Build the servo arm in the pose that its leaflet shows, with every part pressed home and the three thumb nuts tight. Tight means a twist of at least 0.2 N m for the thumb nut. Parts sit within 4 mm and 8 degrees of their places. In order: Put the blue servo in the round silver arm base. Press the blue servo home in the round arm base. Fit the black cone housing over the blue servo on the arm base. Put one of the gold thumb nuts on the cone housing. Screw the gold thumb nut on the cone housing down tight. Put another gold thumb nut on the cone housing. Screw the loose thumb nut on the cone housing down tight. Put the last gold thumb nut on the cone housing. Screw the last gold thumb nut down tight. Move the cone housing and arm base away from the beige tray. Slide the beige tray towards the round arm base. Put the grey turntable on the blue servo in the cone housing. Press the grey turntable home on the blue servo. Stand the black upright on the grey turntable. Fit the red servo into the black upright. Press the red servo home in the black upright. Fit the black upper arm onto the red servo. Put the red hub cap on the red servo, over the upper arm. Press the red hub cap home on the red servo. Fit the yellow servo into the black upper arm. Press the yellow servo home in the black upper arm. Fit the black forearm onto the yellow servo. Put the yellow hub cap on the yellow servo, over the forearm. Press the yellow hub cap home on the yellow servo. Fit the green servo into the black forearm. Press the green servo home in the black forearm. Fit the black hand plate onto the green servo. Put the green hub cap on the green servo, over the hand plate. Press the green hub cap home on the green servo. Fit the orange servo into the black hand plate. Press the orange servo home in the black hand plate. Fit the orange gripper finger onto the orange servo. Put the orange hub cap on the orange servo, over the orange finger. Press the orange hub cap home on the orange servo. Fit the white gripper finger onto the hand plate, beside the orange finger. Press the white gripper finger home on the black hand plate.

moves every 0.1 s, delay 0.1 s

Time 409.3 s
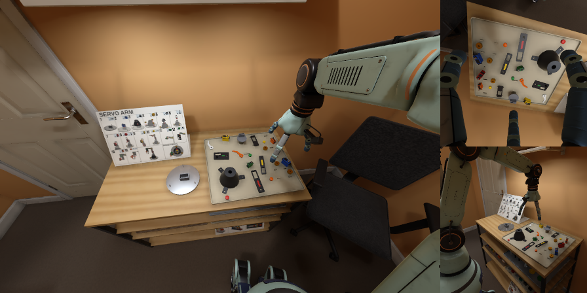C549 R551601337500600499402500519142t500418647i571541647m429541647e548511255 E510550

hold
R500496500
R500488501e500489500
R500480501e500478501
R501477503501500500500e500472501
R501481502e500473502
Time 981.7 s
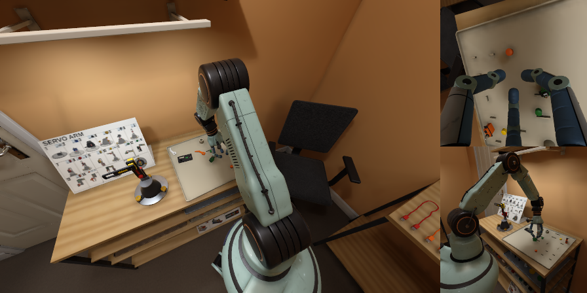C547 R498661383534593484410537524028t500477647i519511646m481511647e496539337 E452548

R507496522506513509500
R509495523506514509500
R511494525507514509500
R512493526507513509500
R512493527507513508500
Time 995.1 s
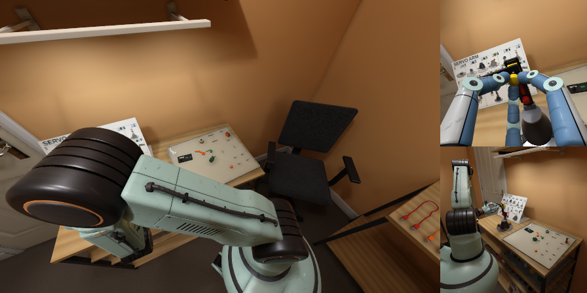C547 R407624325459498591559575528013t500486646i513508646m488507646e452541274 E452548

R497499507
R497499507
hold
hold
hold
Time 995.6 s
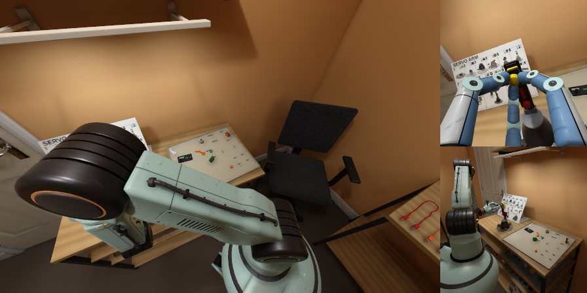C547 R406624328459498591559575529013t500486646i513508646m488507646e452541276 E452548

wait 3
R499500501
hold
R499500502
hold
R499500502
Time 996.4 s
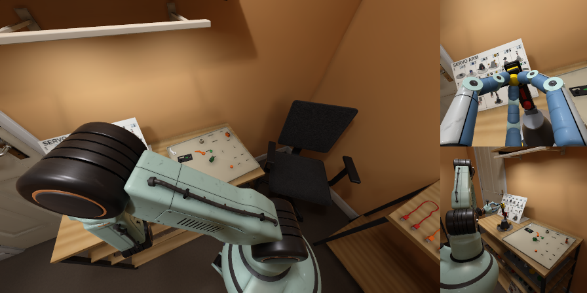C547 R406624329459498591559575529013t500486646i513508646m488507646e452541277 E452548

R499500502
R500500502
R500500502
R499500502
hold
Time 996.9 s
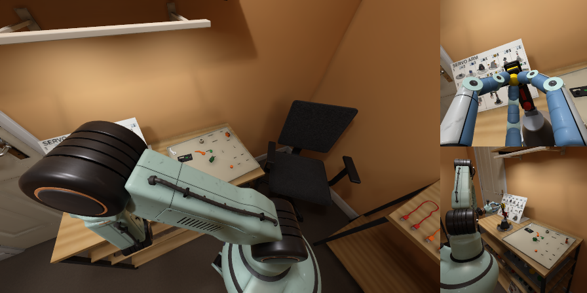C547 R405623330459498591559575529013t500485646i513507646m488507646e452541277 E452548

hold
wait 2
R501501499
R502501497499500500500
R502501497
R502501498
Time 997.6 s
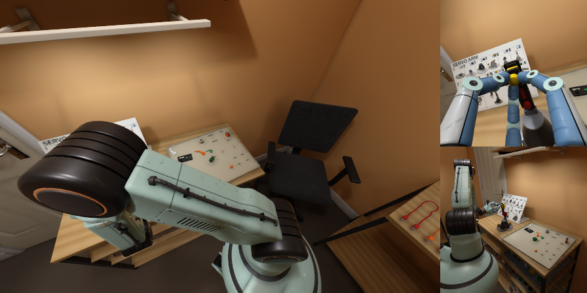C547 R406624329459498591559575528013t500485646i513507646m488507646e452541277 E452548

R501501498500500499500
hold
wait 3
R499499500
hold
R499499500
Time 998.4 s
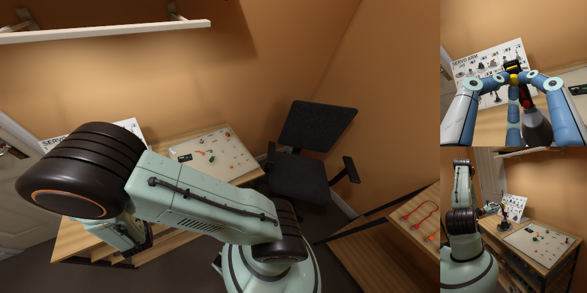C547 R406624328459499591560575528013t500485646i513507646m488507646e452540277 E452548

hold
R499500501
R500500501501500500500
R500500501501500499500
hold
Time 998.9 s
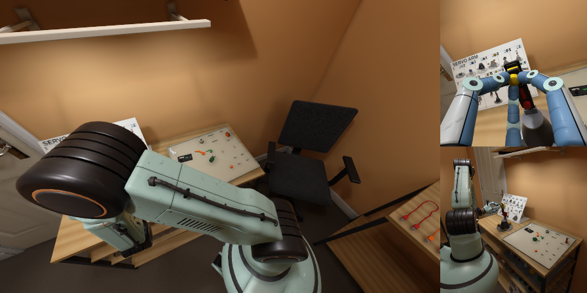C547 R406624329459498591560575529013t500485646i513507646m488507646e452540277 E452548

R500500501499500501500
R500500500499500502500
hold
Rm507496497
R500500500501500499500
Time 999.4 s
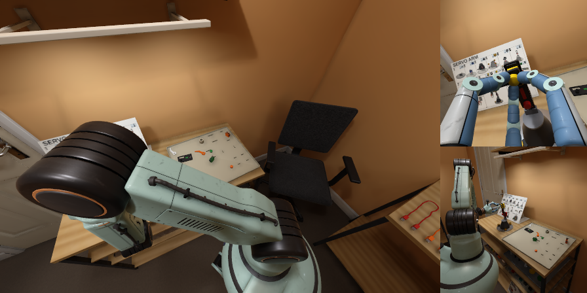C547 R406624329459498591559576528013t500485646i513507646m488507646e452540277 E452548

hold
R500501501500500500500
R500500501499500501500
hold
hold
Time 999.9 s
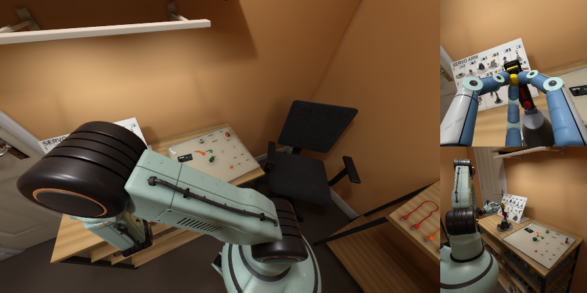C547 R406624329459498591559575528013t500485646i513507646m488507647e452541277 E452548

hold
R500499500501500499500
hold
hold
R499500500
R499501500
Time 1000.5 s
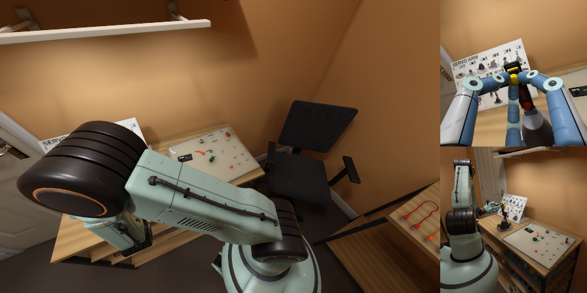C547 R406623329459498591560575529013t500485646i513507646m487507647e452540277 E452548

R500501500499500502500
hold
R500500501500500500500
R500500502
R499500502500500499500
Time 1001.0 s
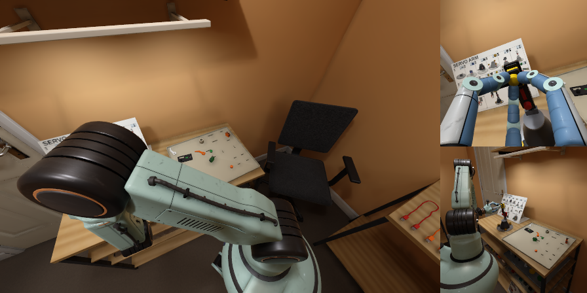C547 R406624329459498591559576528013t500485646i513507646m488507647e452541277 E452548

R499500502
R499501502
hold
R500500500
hold
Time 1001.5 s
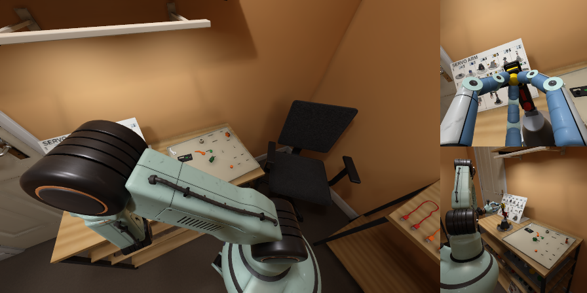C547 R405624330459498591559575529013t500485646i513507646m488507647e452541278 E452548

hold
hold
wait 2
Rt501506498i492496496m506496497
Rt500503499i496498498m503498498
Rt500499500i501500500m500501500
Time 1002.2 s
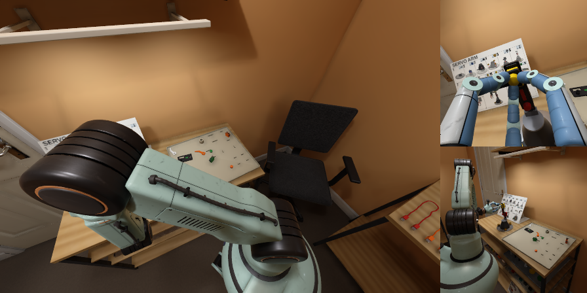C547 R405624330459498591559575528013t500485647i513507646m488507647e452540278 E452548

Rt500498500i502501500m498502500
Rt500496500i504502500m496502500
Rt500496500m496502500
hold
hold
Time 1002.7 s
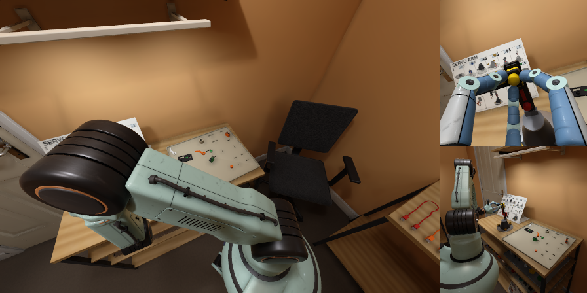C547 R405624330459498591559575528023t500480647i517509646m484509647e452540278 E452548

Rm498501500
hold
R501500499
R503501495
R504501491
R505500487i500501500
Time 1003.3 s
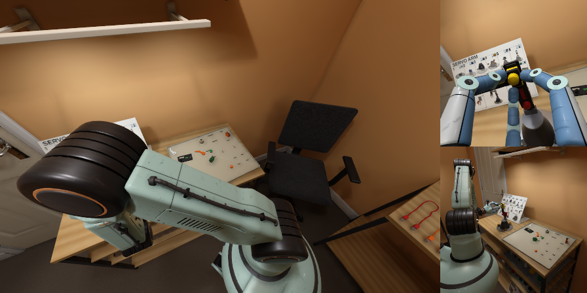C547 R406624328459498591559575528025t500479647i518510646m482510647e452540277 E452548

R507500483
R507500485
R506500488
R503500493
hold
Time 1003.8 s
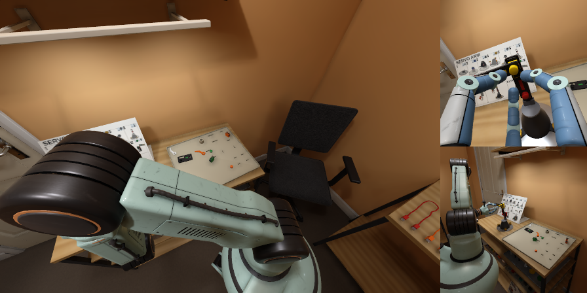C547 R409624321458498591559575529025t500479647i518510646m482510647e452540272 E452548

hold
R502500499500501501500t500498500i502501500m499501500
R505500497499502502500t500487500i512507500m489507500
R507499498498504504500
R508498501497506506500
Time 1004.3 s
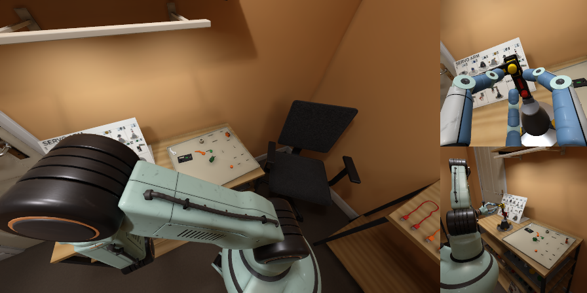C547 R411624320461498592558577527039t500472647i524514646m476514647e452540270 E452548

R510498506495509508500
R511497510495511510500
R511497513494512511500
R510497514494512511500
R510497513494511512500
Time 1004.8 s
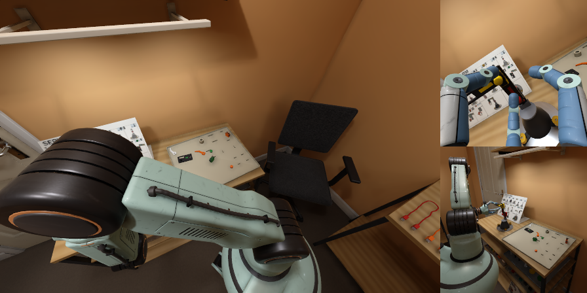C547 R417622325478502598547588509052t500467647i530517646m471517647e454538271 E452548

R511498512495511512500
R511499510495512512500
R510499509495512512500
R510498508495511511500
R511499508495511512500
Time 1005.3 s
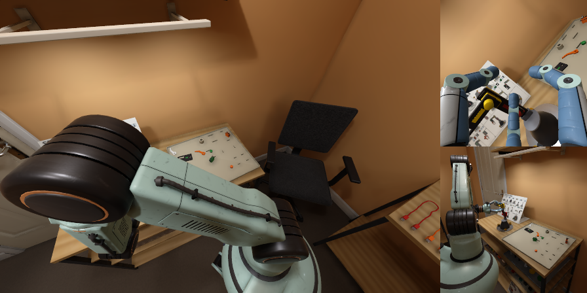C547 R423622331499508600525596492052t500467647i530517646m471517647e456536274 E452548

R511500508495512512500
R510499507496512512500
R509499505496512513500
R508501504496511512500
R508501504496512512500
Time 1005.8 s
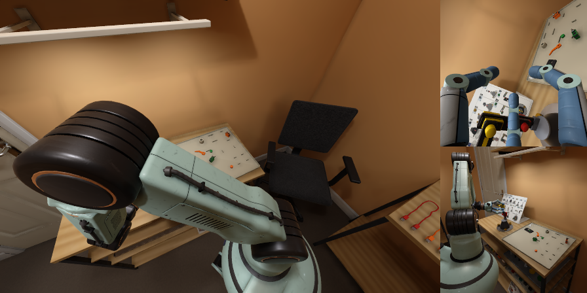C547 R430622334517519597499598481052t500467647i530517646m471517647e458533277 E452548

R508501503497512513500
R508501502497512513500
R507500502496512512500
R507500502497512512500
R506501501497512512500
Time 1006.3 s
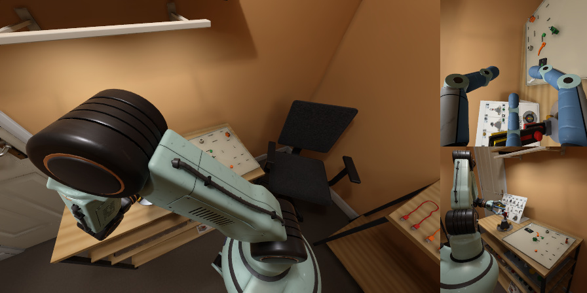C547 R434622335533530590471593479052t500467647i530517646m471517647e461531280 E452548

R505502499497512513500
R504501499497512513500
R503501499498512512500
R503501499498512512500
R502501498497512512500
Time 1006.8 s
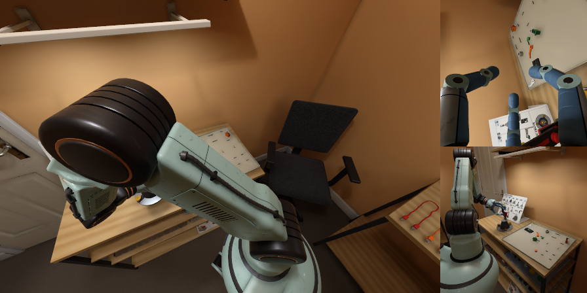C547 R437624335543543579446583485052t500467647i530517646m471517647e464529282 E452548

R502501498497512512500
R501501497498512512500
R499500496498512512500
R498500496498513512500
R498500497498513512500
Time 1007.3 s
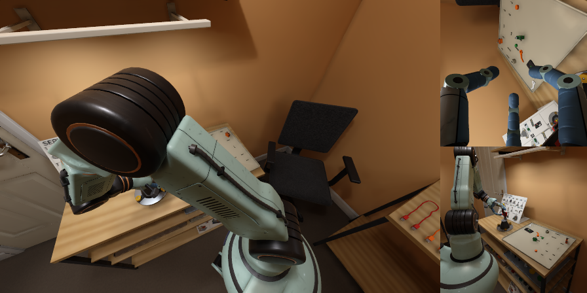C547 R438625332548557567426567497052t500467647i530517646m471517647e467527284 E452548

R498500497498513512500
R498499496498513512500
R497499495498513511500
R495498496498513511500
R493498496498513512500
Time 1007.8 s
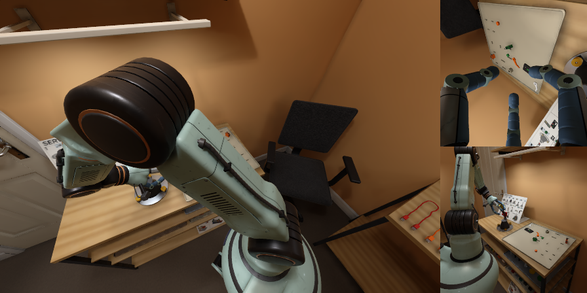C547 R436625330549570552414549516052t500467647i530517646m471517647e470525286 E452548

R493498495498513512500
R493497495498513511500
R493496496498513511500
R492496496498513511500
R491496496497513511500
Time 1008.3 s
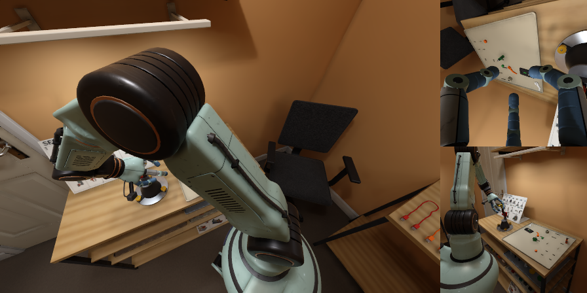C547 R432623327544581538412531536052t500467647i530517646m471517647e473522288 E452548

R490495496497514511500
R489493496497514511500
R488492496498513511500
R489492496498513511500
R488492496497514511500
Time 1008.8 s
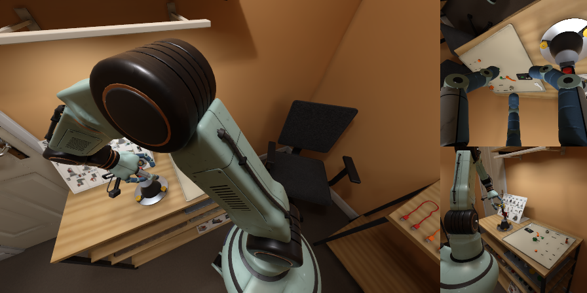C547 R426620324534591524420515557052t500467647i530517646m471517647e477521289 E452548

R488492497497514510500
R487491498497514510500
R486489498496514510500
R486487498496514510500
R486487498496513510500
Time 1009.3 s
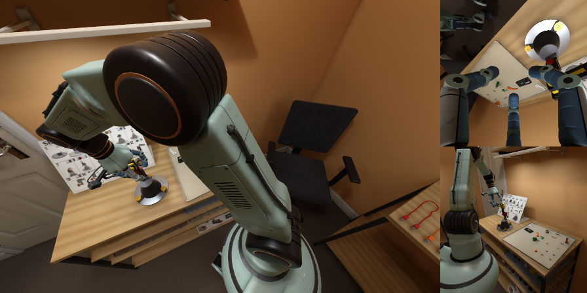C547 R418615322521597511436505577052t500467647i530517646m471517647e480519290 E452548

R486487498496513510500
R486488500497513510500
R485490506497512509500
R484494514497509507500
R484501523498506504500
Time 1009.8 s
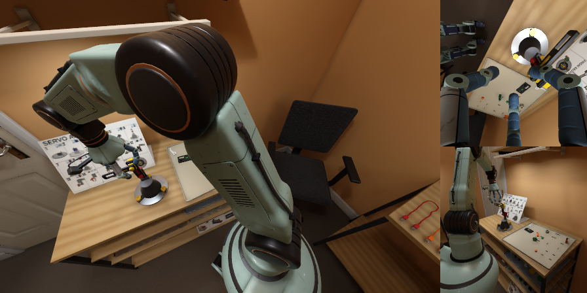C547 R409609323505600502455501590052t500467647i530517646m471517647e483518291 E452548

R484506529499503502500
R487510528500501501500
R491511522
R495509513
R498506505
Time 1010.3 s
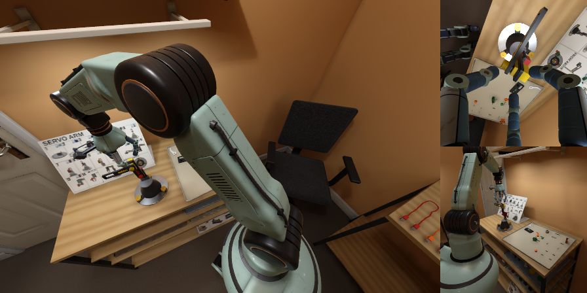C547 R403613336502600500459501591052t500467647i530517646m471517647e476524298 E452548

R500504501
hold
R500500500
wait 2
R500503498501500501500
R501508496
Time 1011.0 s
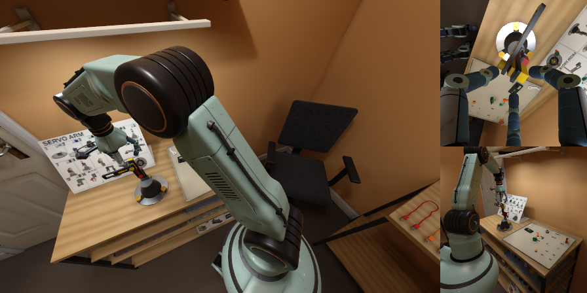C547 R402614337502600501459500591052t500467647i530517646m471517647e475525299 E452548

R501512497501500501500
R500515498
R500514499
R500511499
R500505500
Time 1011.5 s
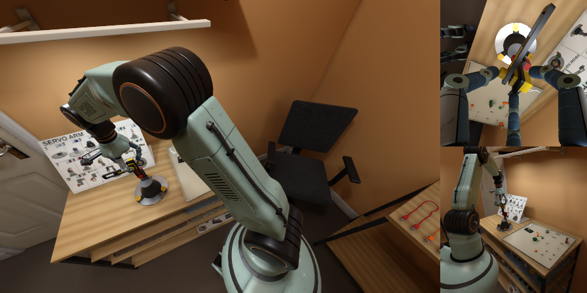C547 R403621335501600502459499591052t500466647i530517646m471517647e474525299 E452548

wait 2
R500500500
hold
R499500501
R499500502500501500500
R499500503
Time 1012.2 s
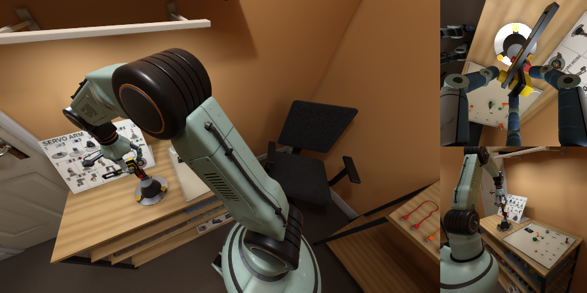C547 R402622336501600502460498591052t500466647i530517646m471517647e474526299 E452548

R499500503
R499500504498500500500
R499500504497500499500
R498500504
R498500503498500499500
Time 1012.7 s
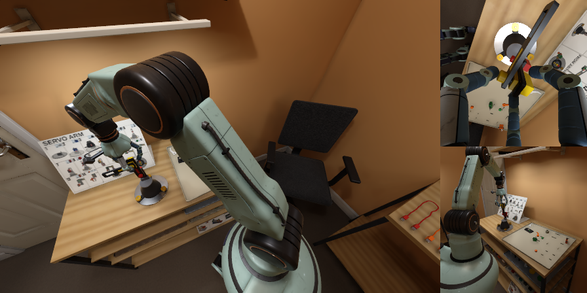C547 R402622338501600499460501592052t500466647i530517646m471517647e473527301 E452548

R499500503498500499500
R499500503
R499500502499500499500
R499500502498500499500t500500499
R499500502
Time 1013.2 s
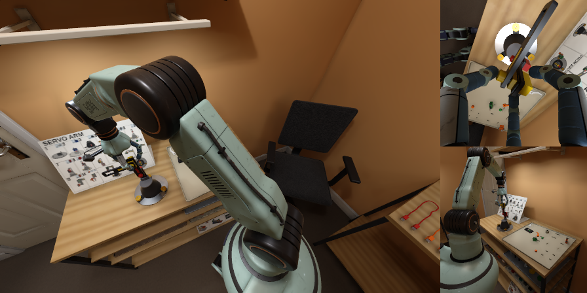C547 R401622339503600496460505592053t500465647i530517646m471517647e471529302 E452548

R499500502499500500500t500501499
R499500502499500500500
R499500503499500499500t500503500
hold
R500500501499500500500
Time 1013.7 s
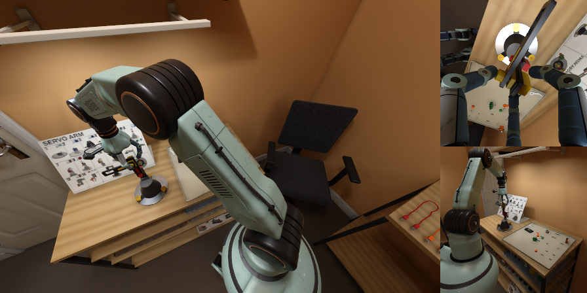C547 R401622340504600494460507591053t500464647i530517646m471517647e470530304 E452548

R500500500500500500500t500504499
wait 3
Rt500504499
hold
Rt500502500i496498500m505497500
Rt500501500
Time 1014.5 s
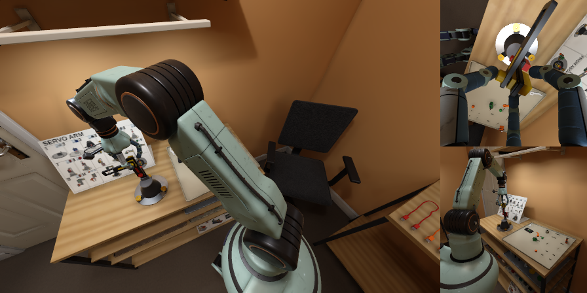C547 R401622340504600494460507591052t500465647i530517646m471517647e470530304 E452548

Rt500500499i496498500m505497500
Rt500501500i496497500m505497500
Rt500501500i496497500m505497500
Rt500501500i496498500m505497500
Ri496498500m505497499
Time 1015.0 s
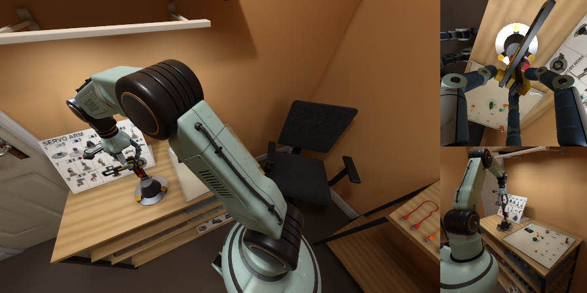C547 R401622340504600494460507591043t500463647i523513646m479512647e470530304 E452548

Ri496498500m505497499
Ri496498500m501499499
Rt500501500i496498500
Ri496497500
Rt500509498i492495496m510494496
Rt500521493i480488488m522487488
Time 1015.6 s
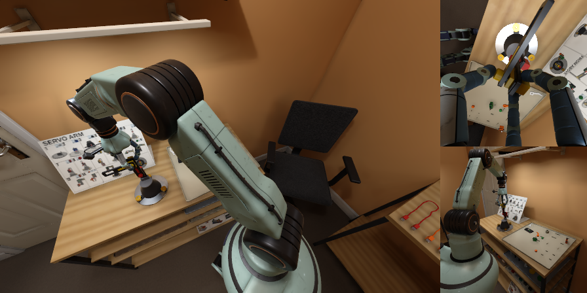C547 R401622340504600494460507591038t500462647i518511647m481511646e470530304 E452548

Rt500531487i470482477m532481477
Rt500534485i468481474m532480474
hold
Rt500532486m531480475
Ri470480476m531479475
hold
Rm530479475
hold
hold
hold
hold
Rm530478475
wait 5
Rm529478475
Ri471480476
hold
Ri471479476
Rm529477475
hold
Rt500532486
hold
hold
hold
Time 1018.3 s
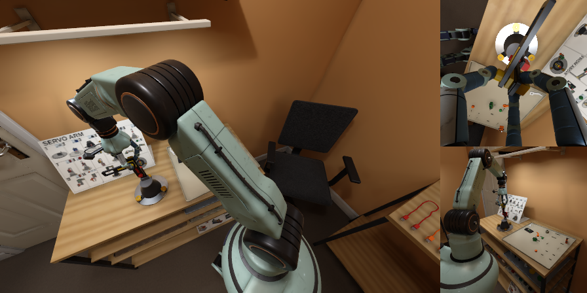C547 R401622340504600494460507591032t500464646i516509645m485509645e470531304 E452548

Rm529477476
hold
hold
hold
Ri472479477m528477476
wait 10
Rt500520493i482487488m519486488
Rt500504499i497497498m503497498
Rt500498500i501501500m499501500
Rt500497500i503502500m497502500
Rt500493500i509506500m490506500
Rt500491500i518510500m482510500
Rt500492500i514508501m485508501
Rt500497500m492504501
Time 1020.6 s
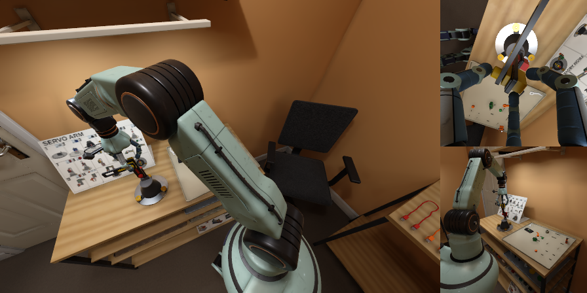C547 R401622340504600494460507591059t500454646i529517646m471517646e470530304 E452548

Rt500501500
Rt500504500
hold
hold
hold
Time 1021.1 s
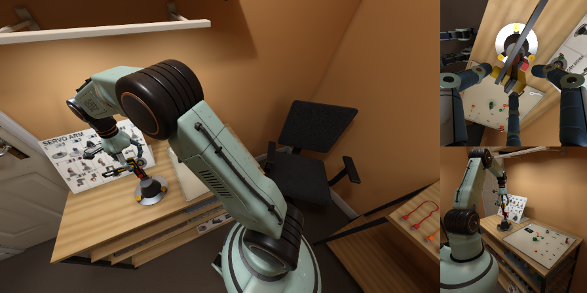C547 R401622340504600494460507591065t500455646i533520646m467519647e470530304 E452548

hold
R501500498500500501500
R502500496501500501500
R503500494503500501500
R503500492504500502500
R503499492504499502500t500503500
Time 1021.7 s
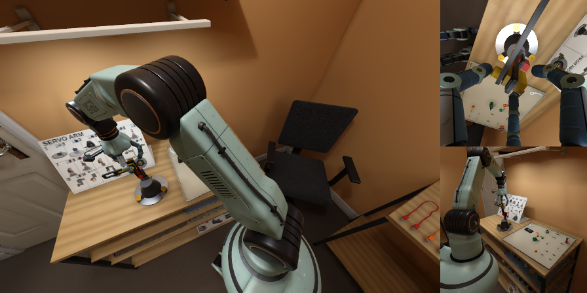C547 R402622338502600497460504592065t500456646i533520646m467519647e471529302 E452548

R503496493503499502500t500505500
R502489495502500501500
R501482498
R500479500
R500481500
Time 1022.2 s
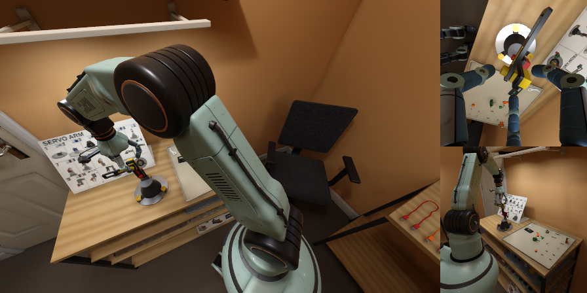C547 R403616335500600501460499591062t500460646i533520646m467519647e475524299 E452548

R500488500
hold
hold
R505500501t500506500i495497500m505497500
R513498502500498500500t500503500i497498500m504498500
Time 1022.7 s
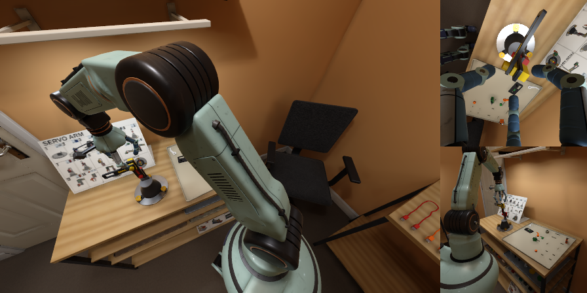C547 R403612335500600501459499591061t500461646i533520646m467519647e477523298 E452548

R525496505500496500500t500513497i484491495m516491495
R536495507500495500500t500505500i496498500m504497500
R542497510500495500500t500503501i498498501m502498501
R543501513500494499500t500499501i501500502m499500502
R540509517500494499500t500512496i485491494m516491494
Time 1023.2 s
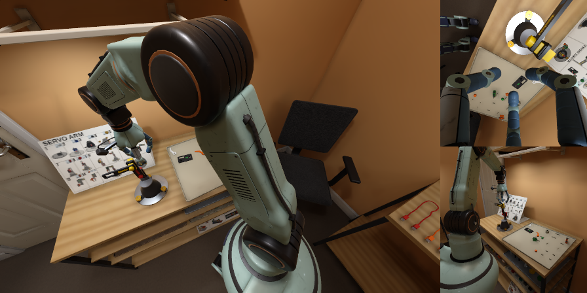C547 R420610339500600501452499588042t500470646i525515646m475514646e487517296 E452548

R536517521500494499500t500501500i499500500m501500500
R532524525500493499500t500508498i491495497m509495496
R531529527500493500500t500496502i507504503m492505503
R530530527500494500500
R531531527500494499500
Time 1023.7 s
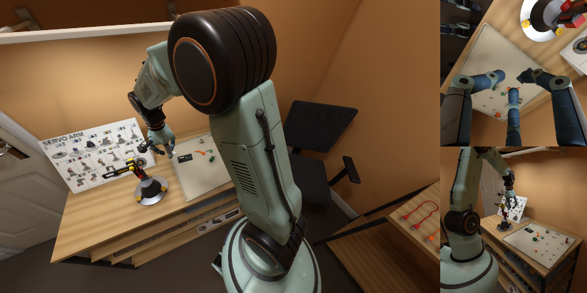C547 R439622352500600500442499581030t500475645i520511645m481511645e494515299 E452548

R530531527500493499500
R530531528501493500500
R530530528501493500500
R531530527500494499500
R530530527500494499500
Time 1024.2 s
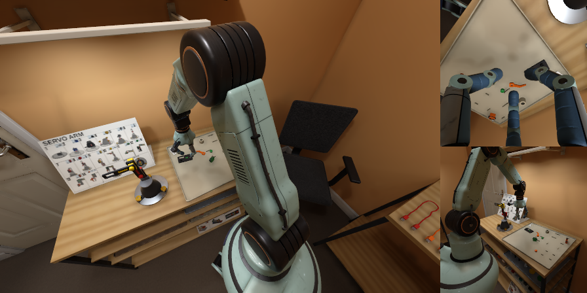C547 R456639367500600500431500573039t500472646i524514646m476514647e494520311 E452548

R530531527501493500500
R530530527501493500500
R530530527501494500500
R527527524501495500500
R524524521500495499500
